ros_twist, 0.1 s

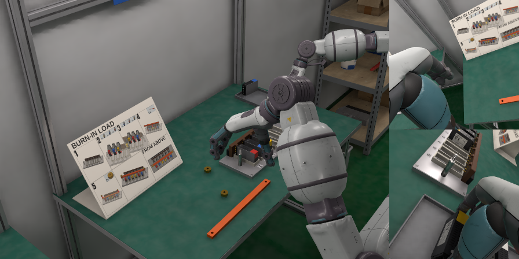R 598 -528 57, -2 -6 -100, 40 91 -6, 74, tips 22 -7 153, 21 121 155, 9 54 92. L 566 438 418, 0 0 -100, -100 0 0, 119, tips 21 14 152, 30 -130 154, 6 -130 154. Base. Camera 289 1453 1176, 32 -78 -54, -93 -36 -3

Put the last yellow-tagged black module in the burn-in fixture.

right_twist: {linear: {x: 0.000, y: 0.000, z: 0.000}, angular: {x: 0.00, y: 0.00, z: 0.00}}
right_gripper: {position: 0.062}
right_thumb: {thumb_x: 0.001, thumb_y: 0.042, thumb_z: 0.001}
right_index: {index_x: 0.001, index_y: -0.036, index_z: -0.006}
right_middle: {middle_x: 0.000, middle_y: 0.000, middle_z: 0.000}
left_twist: {linear: {x: 0.000, y: 0.000, z: 0.000}, angular: {x: 0.00, y: 0.00, z: 0.00}}
left_gripper: {position: 0.119}
left_thumb: {thumb_x: 0.000, thumb_y: 0.000, thumb_z: 0.000}
left_index: {index_x: 0.000, index_y: 0.000, index_z: 0.000}
left_middle: {middle_x: 0.000, middle_y: 0.000, middle_z: 0.000}
cmd_vel: {linear: {x: 0.000, y: 0.000}, angular: {z: 0.00}}
